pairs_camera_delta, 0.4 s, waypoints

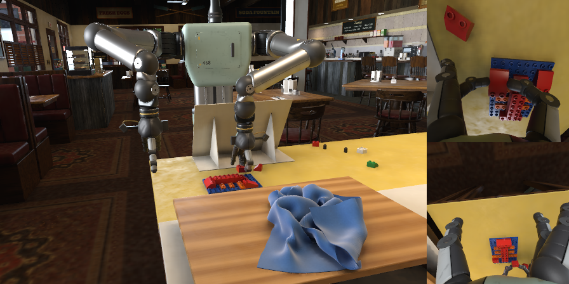R -199 61 1049, 3 96 26, -21 -25 95, 126, tips 0 -76 145, 23 102 129, 0 73 147, -23 102 129. L 119 103 1194, 2 97 24, 22 23 -95, 26, tips 0 24 128, 23 -84 143, 0 -20 131, -23 -89 140. Base. Camera 450, -3 -96 -26

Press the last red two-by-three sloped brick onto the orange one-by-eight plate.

R: position x=-1 y=+1 z=+0 rotation rx=+0.0 ry=+0.0 rz=+0.1 thumb thumb_x=+0 thumb_y=+1 thumb_z=+0 index index_x=+0 index_y=+0 index_z=+0 middle middle_x=+0 middle_y=+0 middle_z=+0 ring ring_x=+0 ring_y=+0 ring_z=+0 | L: position x=-2 y=+5 z=+2 rotation rx=+0.0 ry=-0.5 rz=+0.2 grip=-14 thumb thumb_x=+0 thumb_y=-5 thumb_z=-2 index index_x=+0 index_y=-6 index_z=-4 middle middle_x=+0 middle_y=+8 middle_z=-4 ring ring_x=+0 ring_y=-1 ring_z=-1 | base forward=+0 left=+0 turn_left=+0.0
